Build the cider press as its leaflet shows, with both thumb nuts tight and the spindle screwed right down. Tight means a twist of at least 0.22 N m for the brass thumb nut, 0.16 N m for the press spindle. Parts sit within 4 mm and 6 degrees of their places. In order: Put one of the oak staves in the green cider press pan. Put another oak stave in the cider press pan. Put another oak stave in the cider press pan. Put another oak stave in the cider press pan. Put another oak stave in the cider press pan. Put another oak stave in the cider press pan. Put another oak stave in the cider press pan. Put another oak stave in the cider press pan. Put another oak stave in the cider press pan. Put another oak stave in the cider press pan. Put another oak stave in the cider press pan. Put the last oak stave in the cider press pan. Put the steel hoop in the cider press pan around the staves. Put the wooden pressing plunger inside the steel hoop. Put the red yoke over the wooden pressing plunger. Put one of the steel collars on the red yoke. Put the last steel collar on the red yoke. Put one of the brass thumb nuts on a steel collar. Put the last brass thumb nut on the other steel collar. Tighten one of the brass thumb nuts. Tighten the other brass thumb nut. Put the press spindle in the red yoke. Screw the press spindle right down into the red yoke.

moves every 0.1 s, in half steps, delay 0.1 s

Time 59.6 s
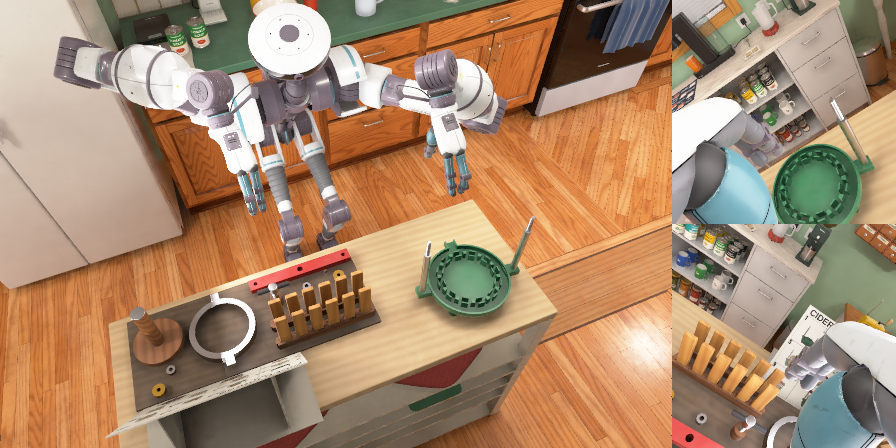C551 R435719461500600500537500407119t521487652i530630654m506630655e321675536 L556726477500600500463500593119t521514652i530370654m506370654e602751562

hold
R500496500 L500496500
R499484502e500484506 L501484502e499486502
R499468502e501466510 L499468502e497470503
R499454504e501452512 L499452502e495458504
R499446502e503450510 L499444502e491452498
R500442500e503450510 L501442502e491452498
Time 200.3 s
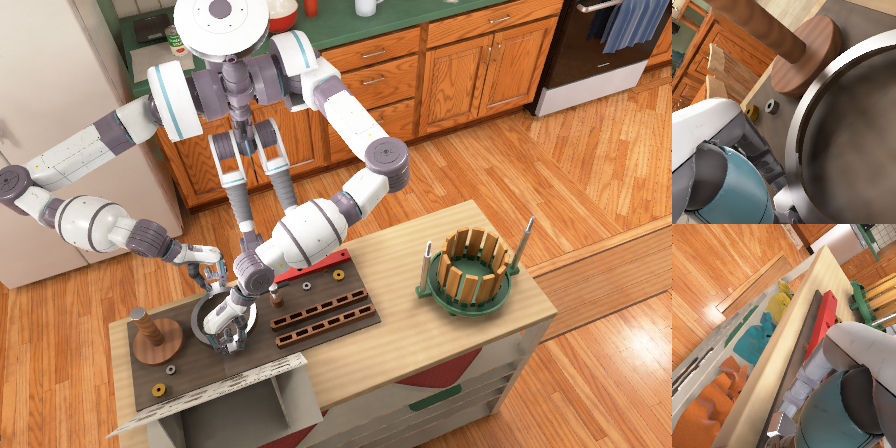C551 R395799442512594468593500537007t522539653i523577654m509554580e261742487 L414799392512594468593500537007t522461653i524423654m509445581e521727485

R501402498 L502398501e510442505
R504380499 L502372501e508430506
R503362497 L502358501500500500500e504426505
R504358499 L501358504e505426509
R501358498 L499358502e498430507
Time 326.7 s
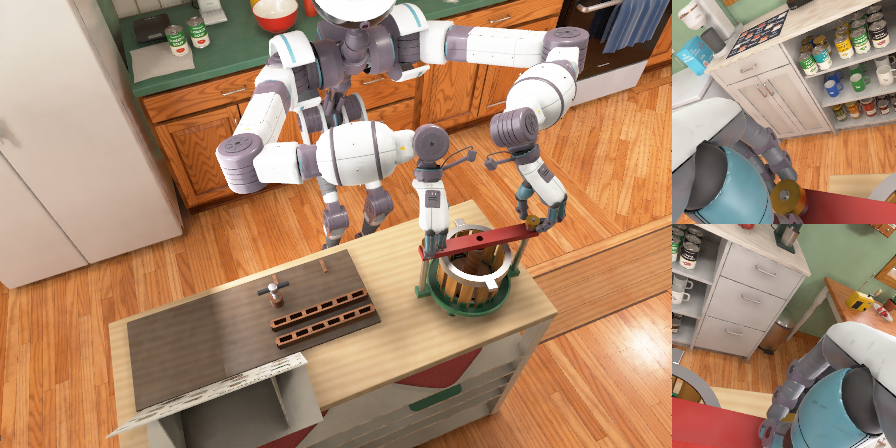C551 R546743432500600500492500400005t533549650i533567653m509581655e432704467 L611743449500600500422500563025t521464653i534415655m509421655e648701565

L496500501500580500500t502483494i499511497m500512495
L497498503500598500500t503476492i498514496m499515494
Re494500500 L496498501499598502500m499512496e530522558
L492498500499594502500t498479493i498516496m500510496
L490494503499590502500t495479493i499517496m501507497e517520528
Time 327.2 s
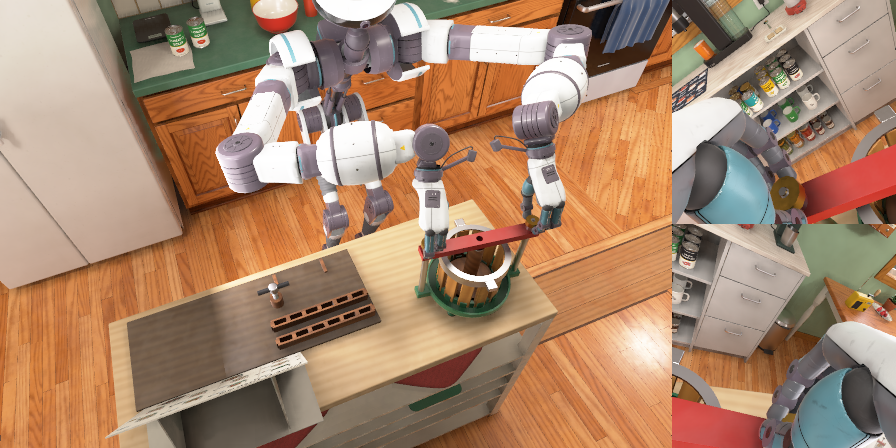C551 R546743432500600500492500400005t533549650i533567653m509581655e432704467 L612744449501600501471499596020t527461652i533414655m508427653e655705576

L490494501499580502500t492480493i498518495m501506497e510522512
L488496501499552502500t497482494i498520495
hold
Li498522494m500501500
hold
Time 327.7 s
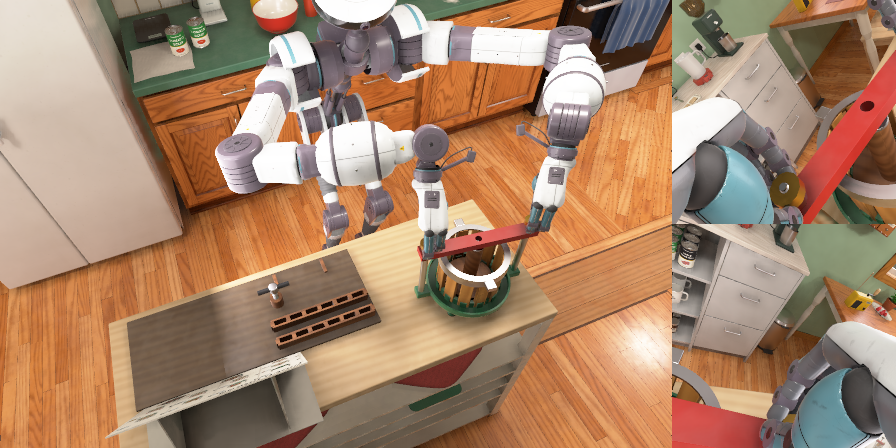C551 R545743432500600500492500400004t532549651i532566652m509581655e432704467 L612744448501600500522500598015t524457651i533413655m508432651e657708579

hold
L485496505500516500500
L485496506500538500500
L485496506501554502500
Rt493516494i499493498m499486495 L485498505501558502500t497482494i499522494m501500501
L485498505501546502500e492512481
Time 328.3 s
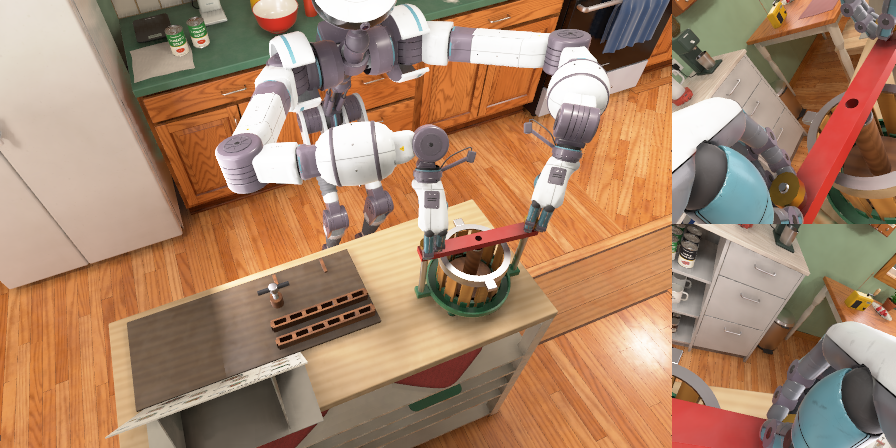C551 R545743431500600500492500400005t532549651i532566652m509581655e432704467 L612744448500600500540500592015t524457652i533412655m508433651e656711578

Re499502498 L485496505500526500500t495482493i499521494m501497501e495502489
L483494507500512500500t504480493i499519495m500503498
Ri499492497m500484494 L485496506t509481494i498516496m500505497
hold
hold
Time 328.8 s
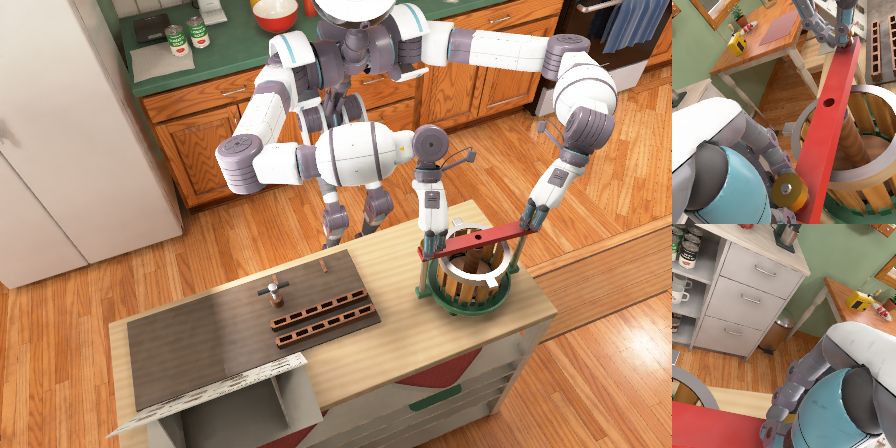C551 R546743431500600500492500400004t532549651i533566653m509582655e432704467 L612744448500600499557500582010t517456651i534416655m508435650e655712575

L485496505500526500500t510480493m500501500
L485496505500560500500
L487496504502582499500
Rt494517493i498493497 L487498504502588501500e460510420
L485498505502568501500
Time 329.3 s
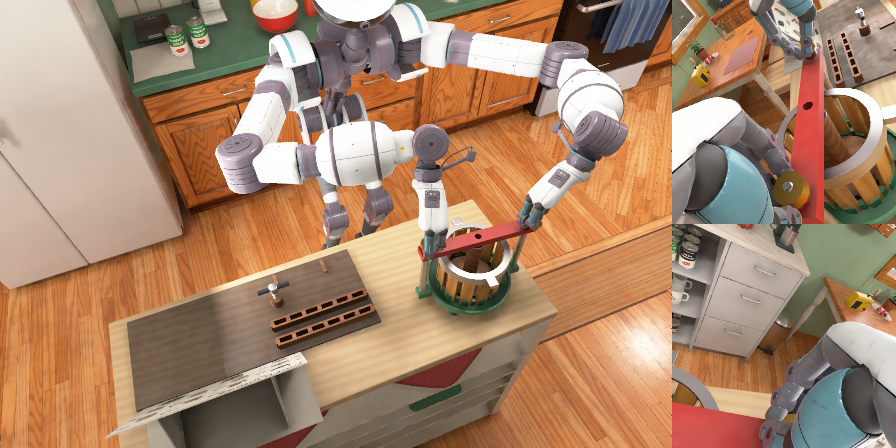C551 R546743432500600500492500400004t532549651i534565653m510581655e432704467 L612744448500600499580500560011t524457652i532415655m508438650e652715568

hold
L488492508502510499500
hold
Lt501479492
Rt493515494i498493497 Lt501479493i499516496m500501500
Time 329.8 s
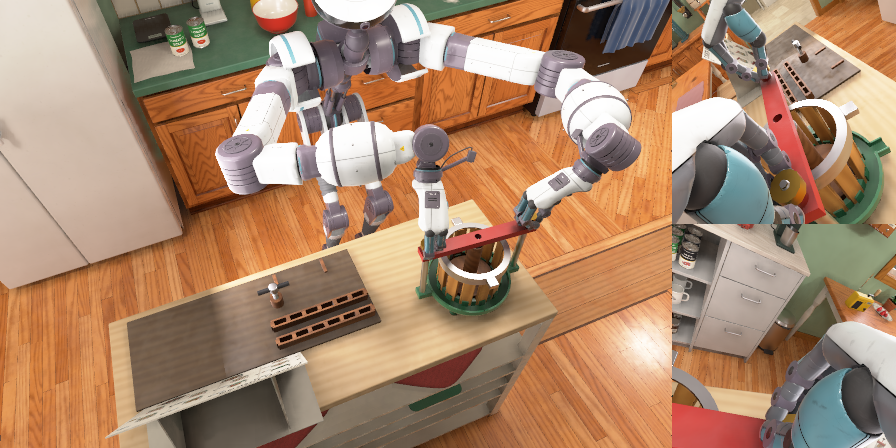C551 R546743431500600500492500400001t532550650i533564652m510580655e432704467 L611744448499600499594501534007t525455652i533417655m508438649e648716561

L492492507501512498500t501479493i499515496
L493492506501526498500m500502500
Rt493517494i497487495 L493492506500534500500t503480493i497516496m500504499
Ri498490496 L493492504500534500500t503480493i497517495
L493492506501524498500t503483494
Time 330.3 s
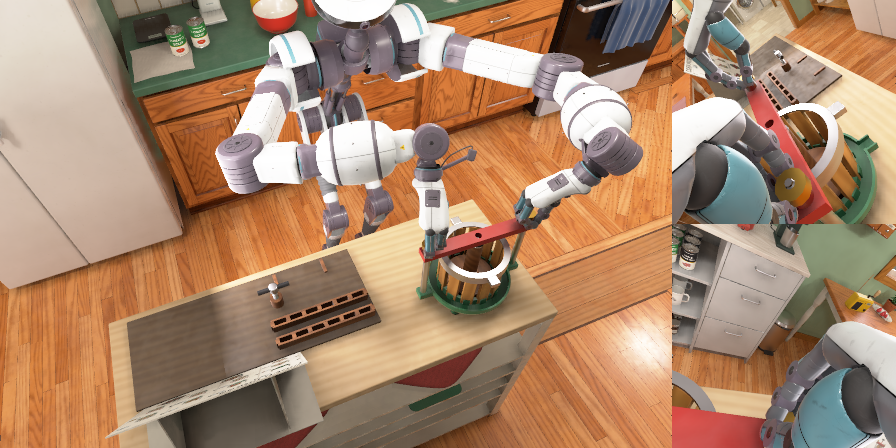C551 R546742432500600500492500400004t532549651i533566653m509581655e432704467 L611744448499600499598501520001t521451651i535420655m508438650e645716557

Li497518495m499505498
Lt502487495
hold
Lt502486494i498516495m500506497
L500492506500502500500
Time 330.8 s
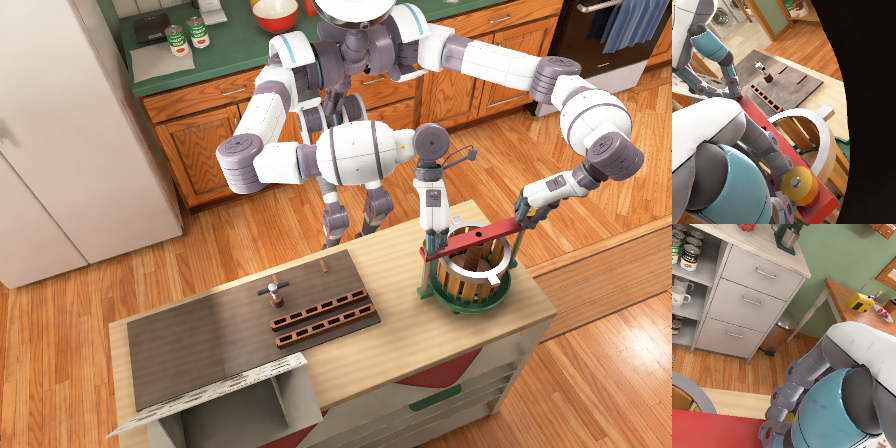C551 R546742432501600500493500400005t533548652i534565653m510581655e433704467 L610744448500600499600500510000t522445650i534422655m508437651e643716554

L498492507500516500500
L498490507502528501500e479488473
L498490507502524501500e482488474
L500490508502512499500
hold
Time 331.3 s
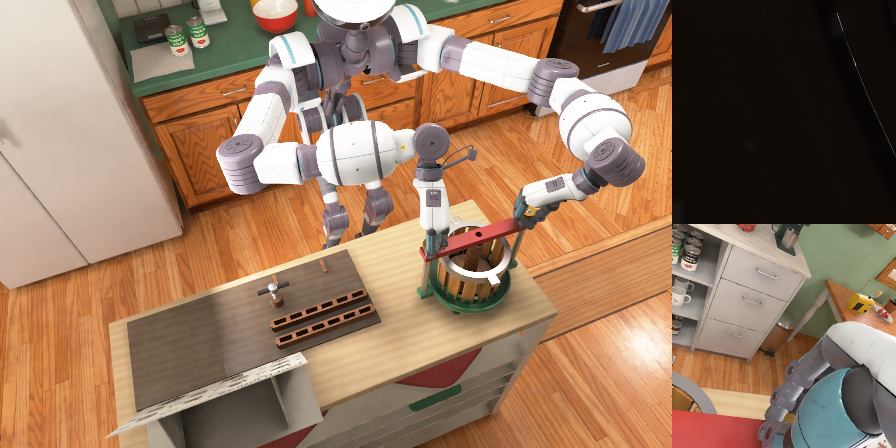C551 R546742431501600500493500400005t533548652i534565653m509582655e433704467 L609744447499600499600501496000t522445650i533422655m509437651e641715550

hold
L505490509502516499500
L504490507502530499500
L502490508502526499500
hold
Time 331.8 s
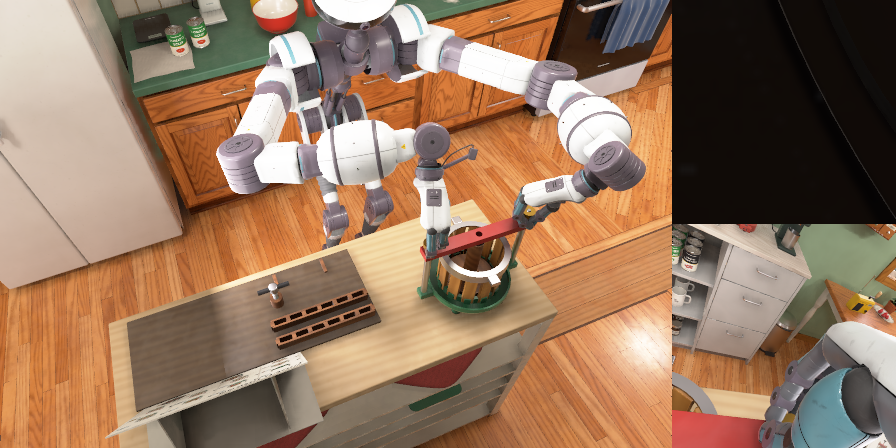C551 R547742432501600500493500400006t533548652i534565653m509582655e433704467 L609745447499600499599501484000t523444649i533421656m509437651e638715547

hold
hold
hold
hold
Rt495512496i498495498m499489497 Lt501491497i499511497m499504499
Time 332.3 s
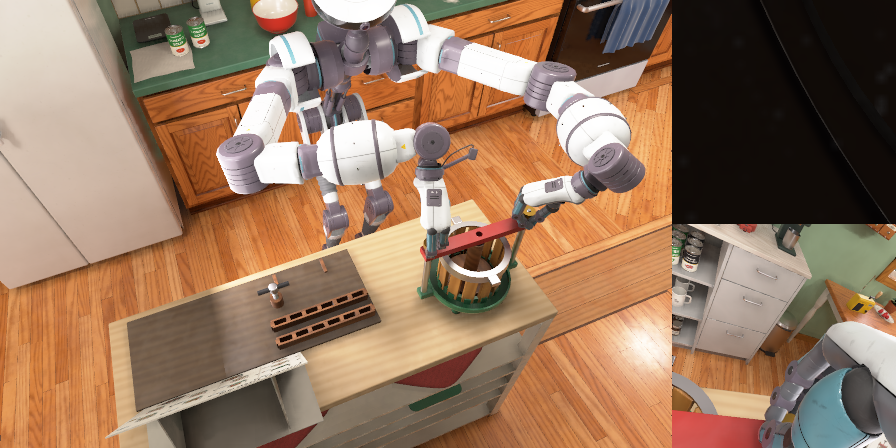C551 R547742432501600500493500400006t533548652i534565653m509582655e433704467 L609745447499600500598501483000t523444649i533421656m509437651e637715546

Rt499503499i499499499m500497499 Lt500498499i500503499m500501499
Rt500499500i500501500m500501500 Lt500501500i500499500m500500499
Lm500499500
Rt499498500i499500500 Lt500501500i500501500m500499500
Ri499500499m500499499
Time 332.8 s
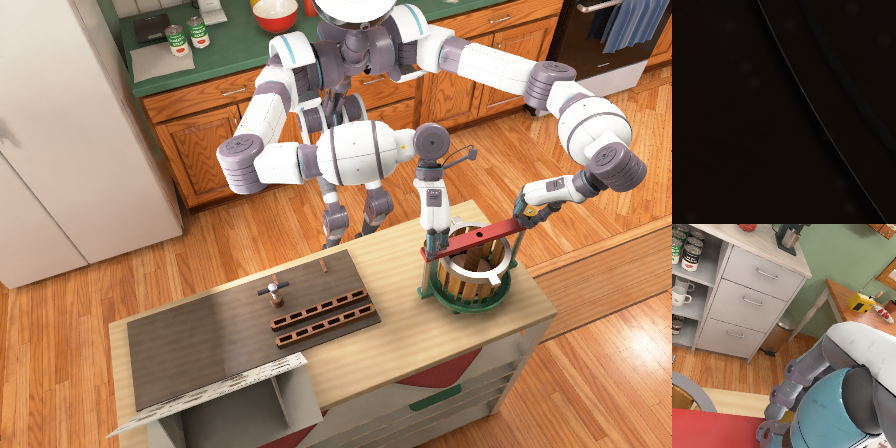C551 R547742432501600500493500400010t534547652i536568653m510585656e433704467 L610744448499600500598501482000t523447650i532416657m509436651e637715546

Rt498496500i499503499m500501499 Lt500503500i501501499m500496500
Rt494489501i500510500m500505499 Lt500512501i501498498m500489501
Rt490483501i498518501m499508499 Lt499521502i502497497m500485502
Rt491484501i498522501m499511499 Lt499526502i502494497m501482502
Rt494486500i497524500m499511499 Lt499518502i502493497m500483502
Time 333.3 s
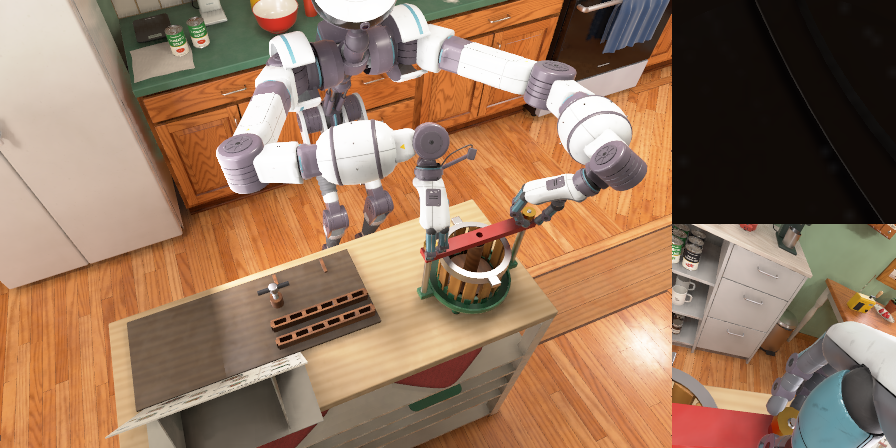C551 R546742432500600500493500400033t527533653i536582654m509592654e432704467 L610744449499600500598501482024t522462651i533411655m509424653e637715546

Rt497488500i498516500m500509500 Lt500513501i501490499m500485501
Ri499507501 Lt500509501i500491501m500487501
Ri500500501m500501500 Li499496502
Rt499498500m500498500 Li499500501
Rm500497500 Li499503500m500499500
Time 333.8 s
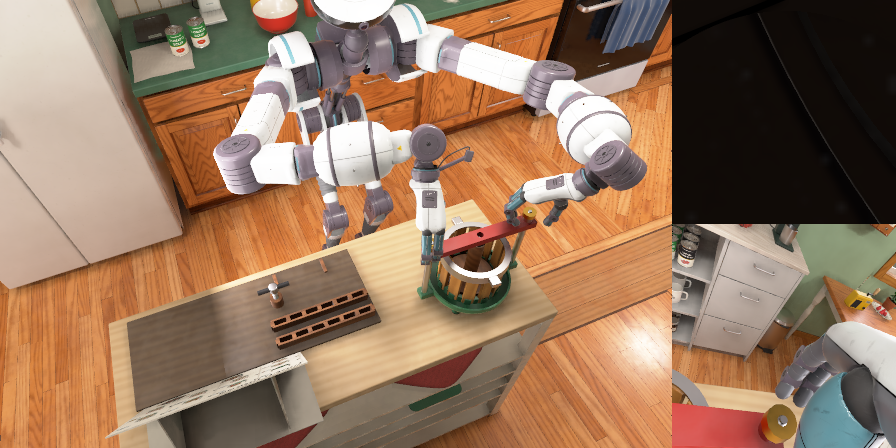C551 R544743432500600500492500400061t522519653i533598654m509602654e431705467 L610743449499600500598501482059t521481653i534399654m509403654e637715546

R496500499500488500500m500497500 L495498506i500503500
R492504500501456502500m500497500 L493500525
R490506501501424502500e420520511 L495500539500488500500
R490504503502408499500e417524514 L496500530500452500500
R494500502501406498500t500502500i500498500m500498500e421530515 L498498515500418500500
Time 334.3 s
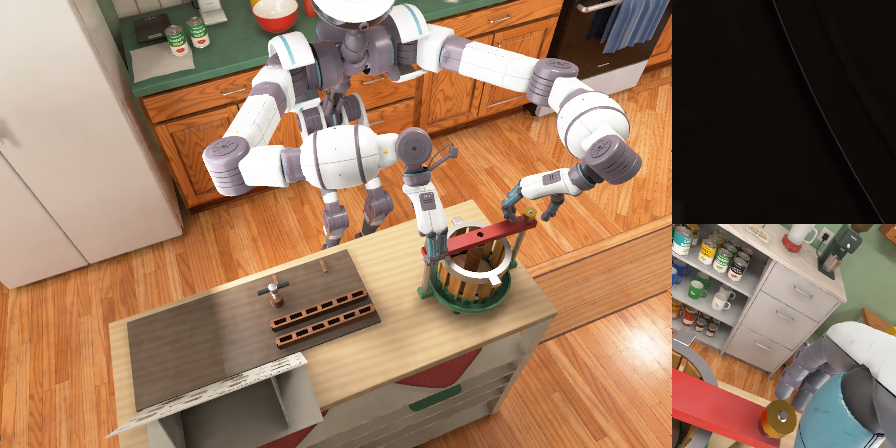C551 R543744432498600500527501404059t522519653i533598654m509598654e424707468 L609743454500600500599500487059t521482653i534403655m509403654e641716550

R498500501501406498500t500504500i500496500m500495500 L501498504500400500500
R499502498501404498500t500504500i500498500m500498500 L502500501499396502500e556494604
R499498496501406498500t500499500 L501498498497398503500
R497496497501416496500t500501500i500501500m500499500 L500498500496402501500
R498502499503448497500t500505500i500497500m500497500 L498504501496406501500e529478569
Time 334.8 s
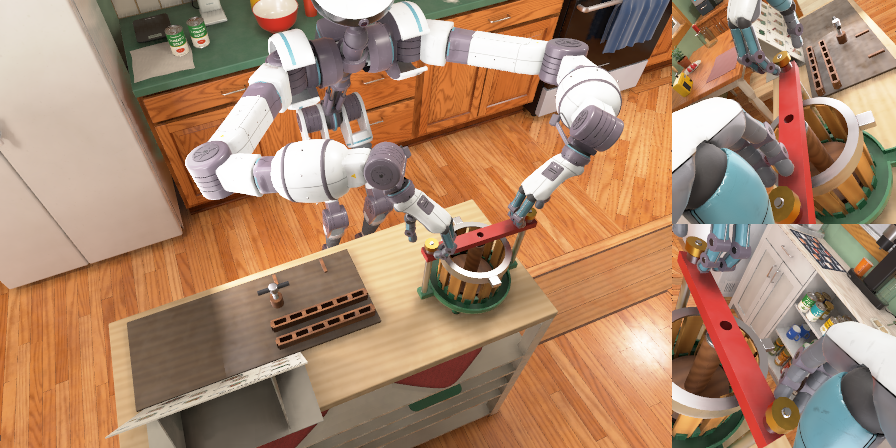C551 R542743432498600499588501453054t522521653i533595654m509595654e412713471 L609743454501600501575499566059t521482653i534403655m509403654e654714573

Rt501513499i500493500m500493499e503514497 L498500499496410501500
R500502500502496499500t501515498i499491499m500493498 L498500501496412501500
Rt499497500i500498500m500501500 L499492498496414499500
Rt499491501m500504501 L498502501498412499500t500497500i500503500m500503500e501502496
Rm500505502e500504500 L498500499498408499500t500498500i500501500m500501500e492516473
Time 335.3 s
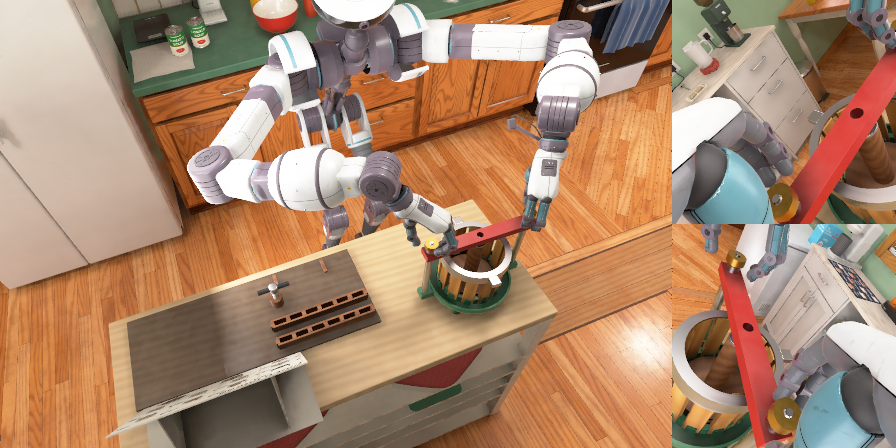C551 R542743432499600499595501467041t522530652i533593655m509591653e412716470 L610744455500600501508499600059t521482653i534403655m509403654e658707584

Ri500499500 L497500497499402498500t500499500
L498496494499400498500t500497500i500502500m500502500
R500502500m500499500 L497498497499408498500t500494500i500503500m500503500
Ri500498500m500499500 L498498499499444496500t500500499i500501500m500501500e476482455
L500498500501478496500t500499500i500501500m500501500
